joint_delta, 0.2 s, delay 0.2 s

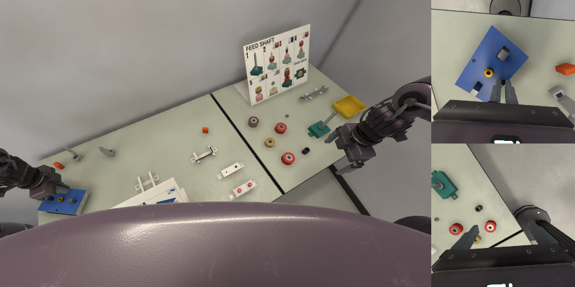R joints 121 89 -132 113 -79 -4 -156, 360 -422 193, 0 0 -100, -100 0 0, 110. L joints 35 91 -77 81 -48 7 20, 289 601 53, 0 0 -100, 89 45 -1, 9. Torso joints 852. Base. Camera 119 -2 725, 48 -1 -88, -1 -100 0

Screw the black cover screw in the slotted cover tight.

R500499500499500501501500 L484501516498504504021491 B500500500
